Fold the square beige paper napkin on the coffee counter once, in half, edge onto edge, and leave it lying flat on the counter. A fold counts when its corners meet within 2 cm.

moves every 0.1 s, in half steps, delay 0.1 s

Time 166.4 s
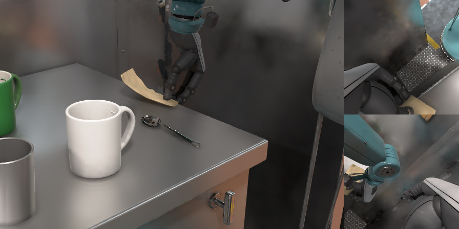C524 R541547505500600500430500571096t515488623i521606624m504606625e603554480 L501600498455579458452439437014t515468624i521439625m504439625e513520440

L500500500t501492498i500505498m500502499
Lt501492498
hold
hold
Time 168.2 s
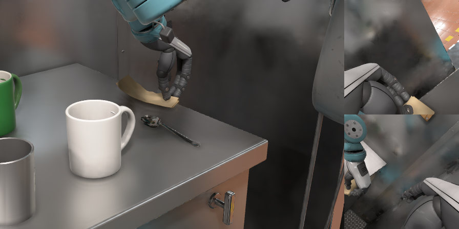C524 R541547505500600500429500571096t515488623i521606624m504606625e604554480 L501597498500600500435500424009t515465623i521441625m504441625e494530413

L493496493526500478500
L493498493523500480500t500502501
L495500496514500488500
hold
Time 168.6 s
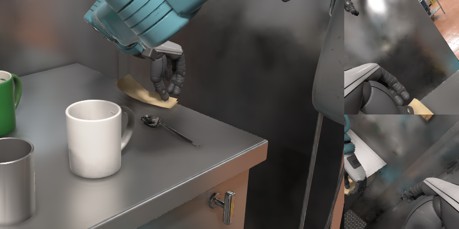C524 R541547505500600500429500571096t515488623i521606624m504606625e604554480 L500596497515597518436523427013t515467624i521439626m504439626e495534409

hold
hold
hold
L499500498502502499500
L494500494502504496500
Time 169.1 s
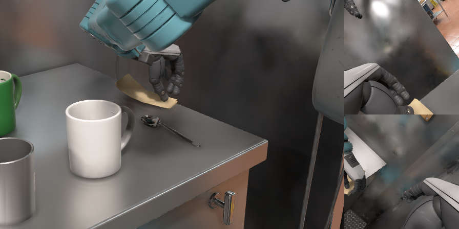C524 R541547505500600500429500571096t515488623i521606624m504606625e604554480 L500596497516597519436524427013t515467624i521439626m504439626e496534409

L489500491502508496500
L485500488504510495500
L482500488505510497500
L480500484503512498500
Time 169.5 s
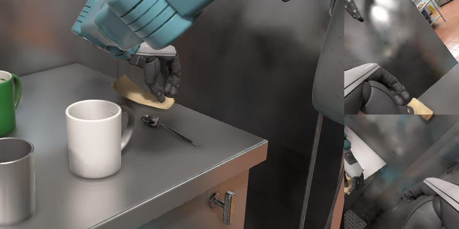C524 R541547505500600500430500571096t515488623i521606624m504606625e604554480 L497596495520596520433529431013t515467624i521439626m504439626e496533411

L477500484500514500500
L480500484500512500500
L485500488500510500500
L489500491500508500500
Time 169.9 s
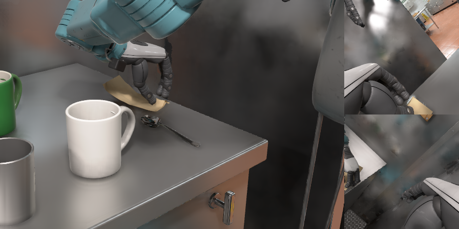C524 R541547505500600500430500571096t515488623i521606624m504606625e604554480 L493596492522596519427530438013t515467624i521439626m504439626e496530415

hold
L497500499
hold
hold
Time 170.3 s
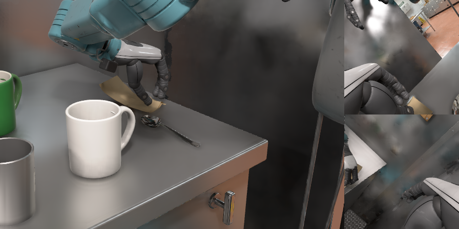C524 R541547505500600500430500571096t515488623i521606624m504606625e604554480 L492596491523596519426530440013t515467624i521439626m504439626e496529416

L500488500497500502500
L500476500495500503500
L497458499493492507500
L495446496491484511500e459490438
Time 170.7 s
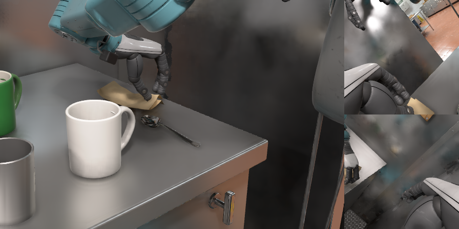C524 R541547505500600500429500571096t515488623i521606624m504606625e604554480 L492591491520597516426525437013t515467624i521439626m504439626e493529411

L489448488491482511500e458484441
L484460484491482508500
L481468482491482508500
L478468481491480508500
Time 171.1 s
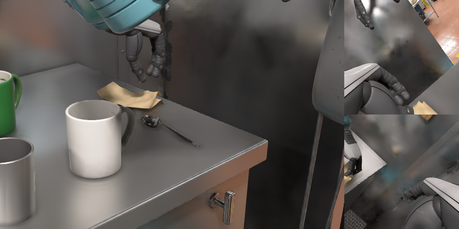C524 R541547505500600500429500571096t515488623i521606624m504606625e604554480 L488582488510599511434515427013t515467624i521439626m504439626e485526400

L474472476492480506500
L472476468493482504500
L471478464493482504500
L470478462492480506500
